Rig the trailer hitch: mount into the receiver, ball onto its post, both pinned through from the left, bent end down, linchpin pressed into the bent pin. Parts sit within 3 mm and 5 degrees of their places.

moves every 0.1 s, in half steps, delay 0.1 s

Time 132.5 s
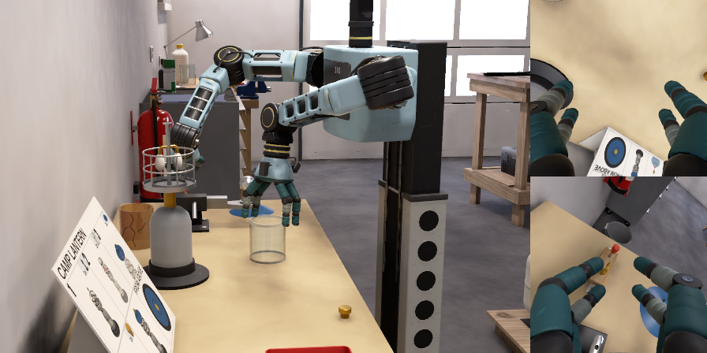C512 R442609790492557582583458536031t518476631i519524631m481524631r481476632e478532797 L505606646490599487579500438099t519558631i519443631m481443632r481557631e561527601

R496512531502528542500
R497514530502528542500
R497514530504528544500
R499514528504526544500
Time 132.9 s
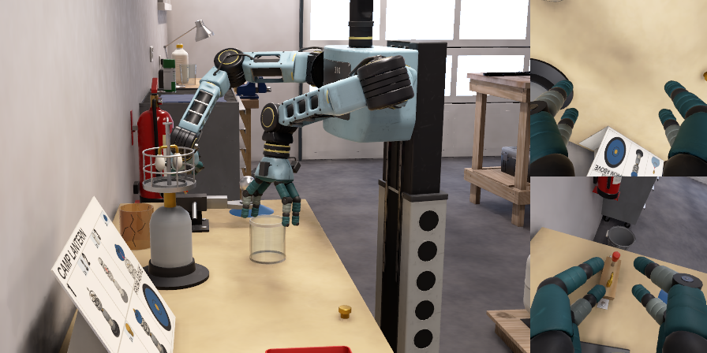C512 R441611794493554584595478522031t519476631i519524631m481524632r481476632e478534799 L505606646490599487579500438099t519558631i519443631m481443632r481557631e561527601

R499512526504522538500
R498508520503516530500
R499504513501510520500
hold
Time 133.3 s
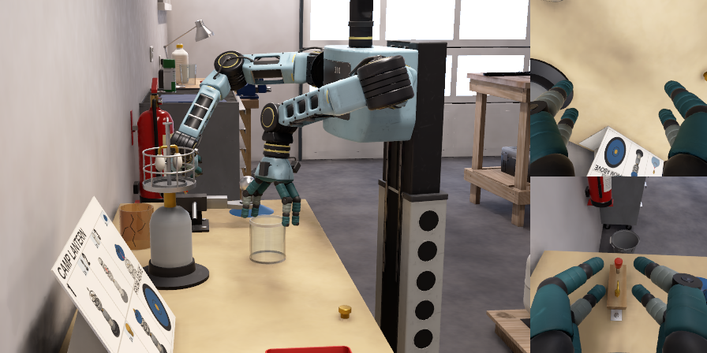C512 R440613798492551586599497511031t519476631i519524631m481524631r481476632e478536800 L505606646490599487579500438099t519558631i519443631m481443632r481557631e561527601

hold
hold
hold
R501506511t500501499i500498499m500498499r500502499
R500514521t500505499i500493498m500493498r500507498
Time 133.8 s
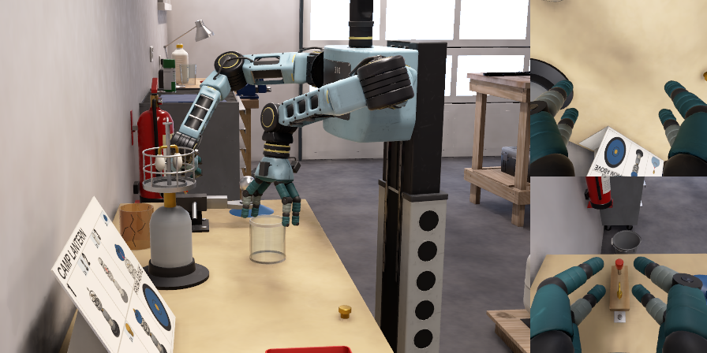C512 R440613799492550586600500509031t519477631i519524631m481524631r481476631e478537800 L505606646490599487579500438099t519558631i519443631m481443632r481557631e561527601

R498526538t500501500i500499500m500499500r500501500
R497534551t500503500i500495499m500495499r500505499
R499538561501500499500t500499501i500501501m500502501r500498501e508528524
R499542564t500499500e513530530
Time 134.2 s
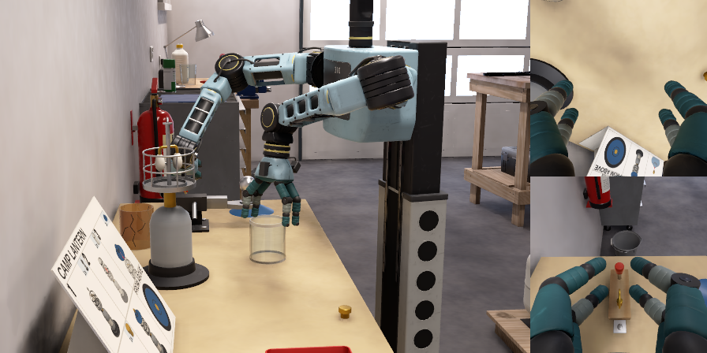C512 R439617804492550586600500509024t519480631i519520630m481520630r481480631e479538802 L505606646490599487579500438099t519558631i519443631m481443632r481557631e561527601

R501544565e516532533
R499542564m500501500r500499500e514534529
R499536555500500500500i500501500e516532527
R500528545e514530523
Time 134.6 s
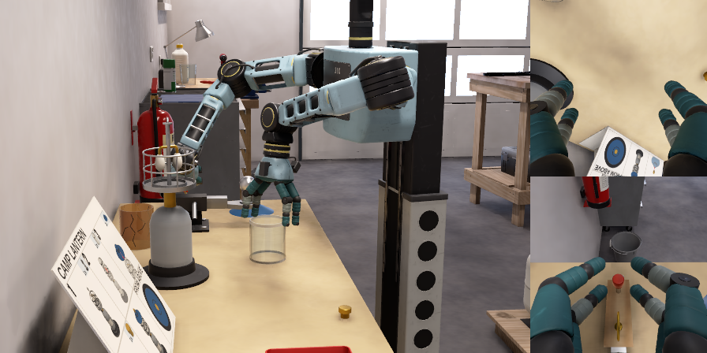C512 R439624814493550586600499509027t519478631i519521631m481522631r481478631e481543807 L505606646490599487579500438099t519558631i519443631m481443632r481557631e561527601

R499518528e509518514
hold
R500502506
hold
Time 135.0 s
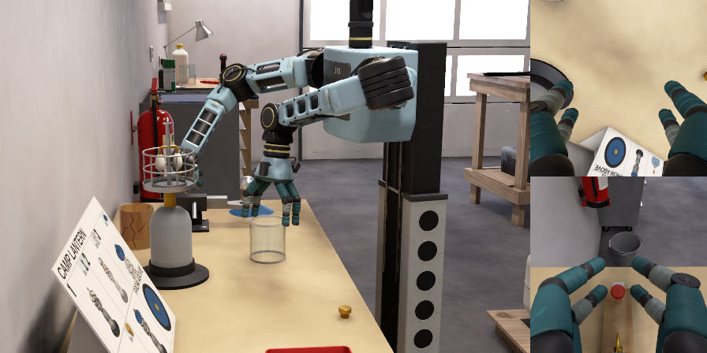C512 R439627819493550586600499509027t519478631i519522631m481521631r481478631e483546810 L505606646490599487579500438099t519558631i519443631m481443632r481557631e561527601

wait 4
R501498499
hold
hold
R503498497t500502500i500496499m500497499r500503499
Rt500505499i500491498m500492498r500508498
Rt500504500i500495500m500496500r500505500
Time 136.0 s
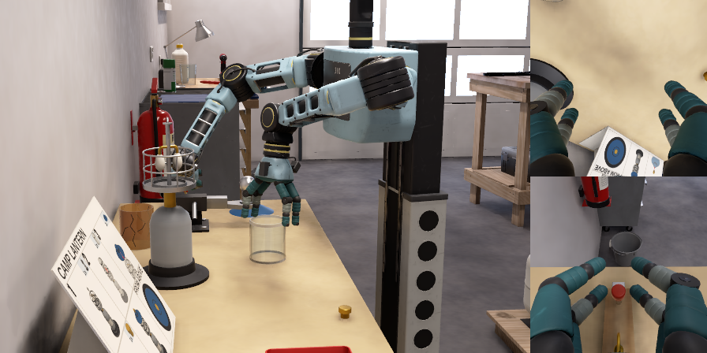C512 R438627818493550586600499509025t519479631i519520631m481520631r481480631e483546810 L505606646490599486579500438099t519558631i519443631m481443632r481557631e561527601

Rt500504501i500496501m500497501
Rt500503501i500497501m500498501r500502501
Rt500505500i500496500m500496500r500503500
Rt500506500i500495500m500495500r500504500
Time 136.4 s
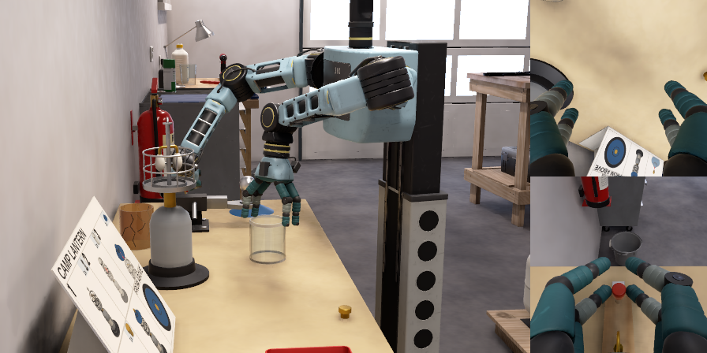C512 R439627818493550586600499509014t518484631i519514631m481516631r481484631e483546810 L505606646490599487579500438099t519558631i519443631m481443632r481557631e561527601

Rt500506500i500495500m500501500r500499500
Rt500505500i500495500m500501500r500499500
Rt500506500i500495500
Rt500505500i500495500
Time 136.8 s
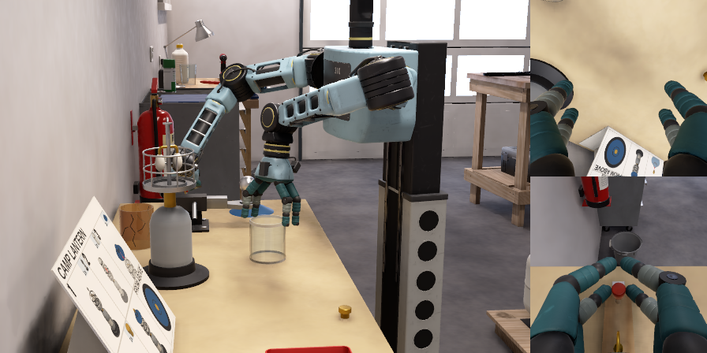C512 R439627818493550586600499509001t518491631i519509631m481516631r481484631e483546810 L505606646490599487579500438099t519558631i519443631m481443632r481557631e561527601

Rt500502499i500497499m500495499r500505499
Rt500505497i500491496m500489497r500511497
Rt500503498i500494497m500492498r500508498
Ri500495498
Rt500503499r500506498
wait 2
R503496500t500503499i500496498
R503492500
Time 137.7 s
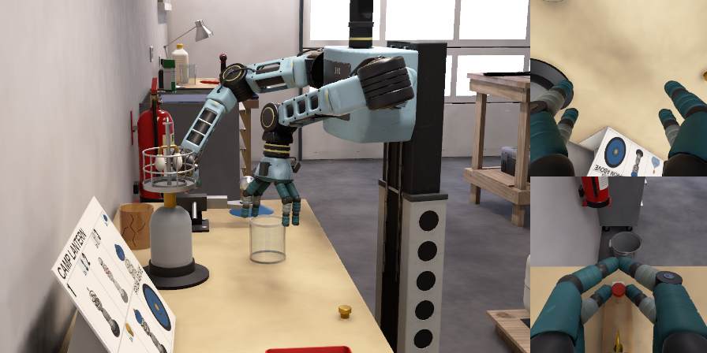C512 R439627818493550586600499509000t518494631i519506631m481514631r481485631e483546810 L505606646490599486579500438099t519558631i519443631m481443632r481557631e561527601

R501484501
R501480501t500502499
R501476501
R503474500
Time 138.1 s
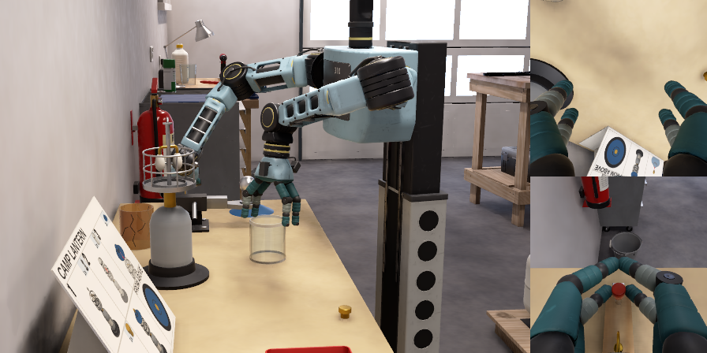C512 R439625818492550586600499509000t518494631i519507631m481514631r481485631e483545810 L505606646490599486579500438099t519558631i519443631m481443632r481557631e561527601

R501474501i500496498
R501474501
R501474501
R500474500
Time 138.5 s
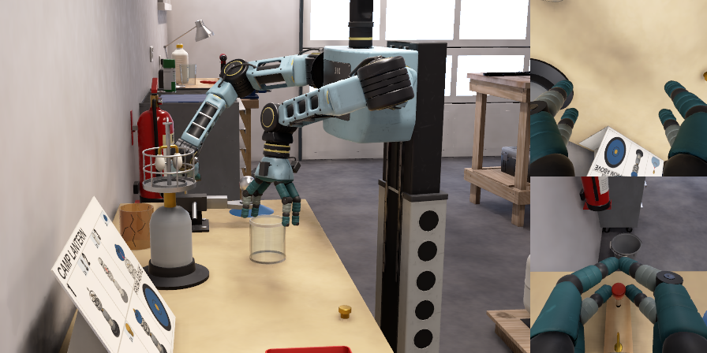C512 R439621818492550586600499509000t518494631i519506631m481514631r481485631e483543812 L505606646490599486579500438099t519558631i519443631m481443632r481557631e561527601

R503478500
R503484500
R503490500
hold
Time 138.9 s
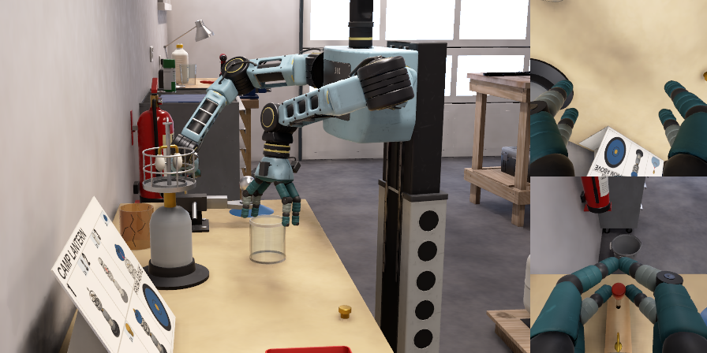C512 R439618818492550586600499509000t518494631i519506631m481514631r481485631e484541813 L505606646490599486579500438099t519558631i519443631m481443632r481557631e561527601

Ri500497498
hold
Rt500502499
hold
R503496500
R504490496498496493500
R504480490499492486500
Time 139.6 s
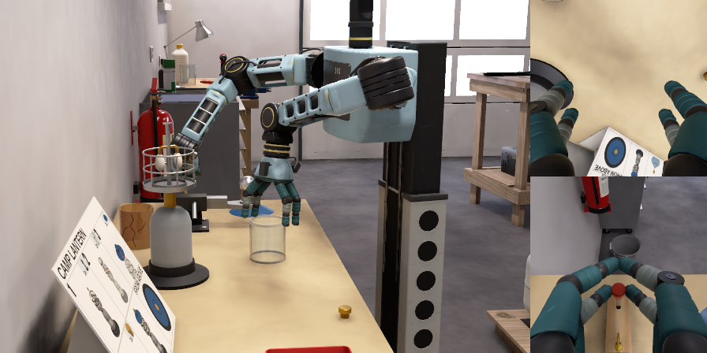C512 R439617818493550586600499509000t518494631i519507630m481514631r481485631e484541813 L505606646490599486579500438099t519558631i519443631m481443632r481557631e561527601

R507468480496486475500
R510458471495480466500
R511452464495476461500
R511450461495474458500
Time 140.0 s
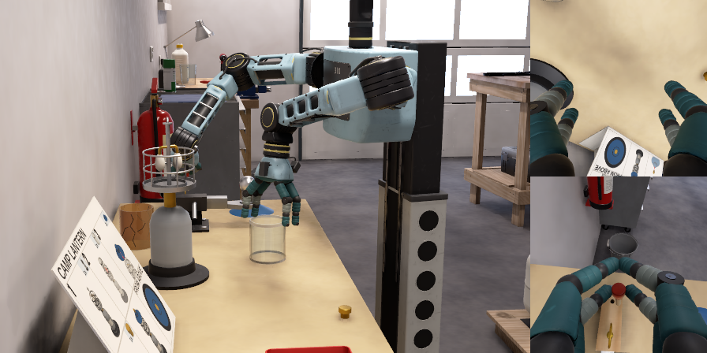C512 R439613815493553585598487517000t518494631i519507630m481514631r481485631e484538814 L505606646490599486579500438099t519558631i519443631m481443632r481557631e561527601

R510454458496472456500
R512458454496472456500
R513466453496472456500
R516474450495472458500
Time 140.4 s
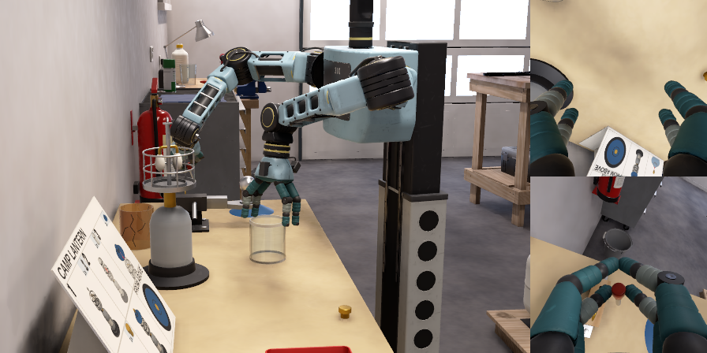C512 R441606808493556582588466531000t518494631i519507630m481514631r481485631e484534815 L505606646490599486579500438099t519558631i519443631m481443632r481557631e561527601

R515478447495470458500
R518482444495470458500
R519484439495470458500
R519486437495470461500
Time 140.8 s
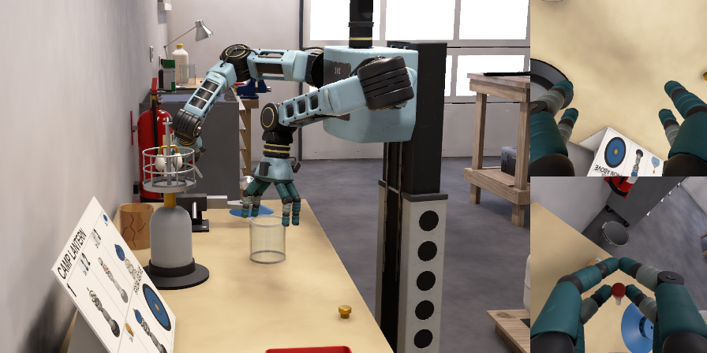C512 R443603800493560580572448546000t518494631i519507630m481514631r481485631e483532813 L505606646490599486579500438099t519558631i519443631m481443632r481557631e561527601

R520486432495468461500
R520488429495468461500
R521490428495468461500
R523492426495468461500
